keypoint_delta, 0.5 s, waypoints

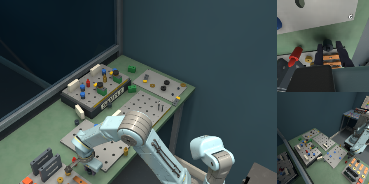R -189 1177 812, 1 100 1, 83 0 -55, 32. Base. Camera 2070, 2 66 75, 100 -4 0

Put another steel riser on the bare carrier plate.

R500499500512500493488500510 B500500500
